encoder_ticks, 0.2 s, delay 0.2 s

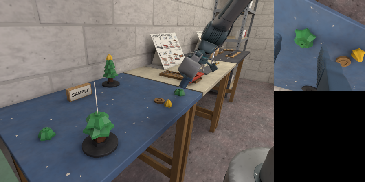R joints 28 12 124 31 31 -72, 485 -165 869, 36 11 -93, -34 94 -2, 68. Torso joints 30. Camera 66 435 1125, 73 -56 -38, -61 -79 1
2363,2186,3462,2397,2404,1225,68,30

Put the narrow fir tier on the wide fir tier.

2373,2200,3451,2397,2400,1216,68,30
